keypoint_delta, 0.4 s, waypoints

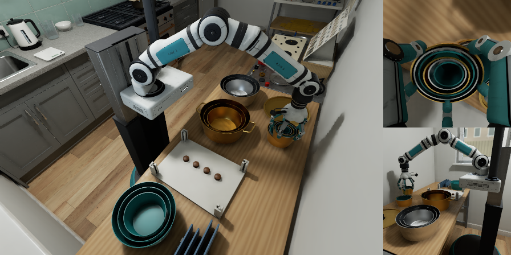R 422 688 606, 0 100 0, 73 0 68, 103, tips 0 -59 146, 56 -18 146, 35 48 147, -34 48 146, -56 -18 146. Base. Camera 835, -2 74 67, 100 3 0

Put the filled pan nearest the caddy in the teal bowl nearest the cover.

R526530557512501511489500490t500532492i452516482m471458482r529459482l546519483 B500500500
